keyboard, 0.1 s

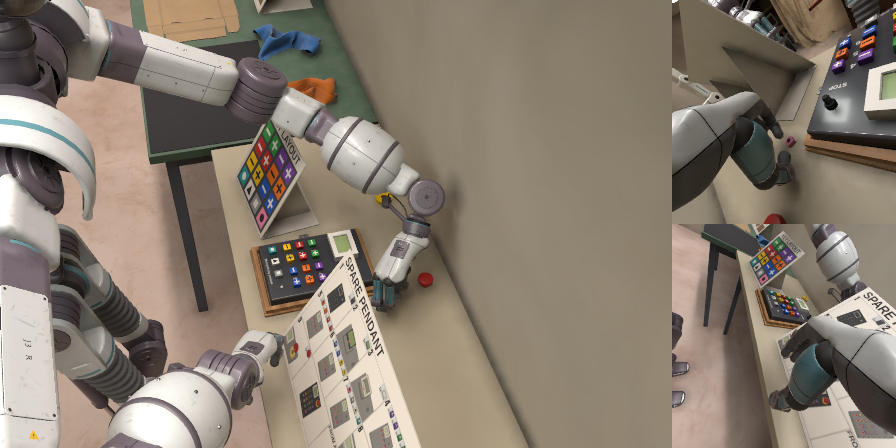R -136 1217 699, 2 100 6, 37 -6 93, 70, tips 21 13 153, 30 103 155, 6 104 155. L 145 1296 935, 5 97 -25, 53 19 83, 14, tips 24 -34 133, 26 -82 135, 8 -54 93. Base. Camera 2094, 1 74 67, 100 -1 0

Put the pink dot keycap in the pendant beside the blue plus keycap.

L> a4 f1 s2 x1
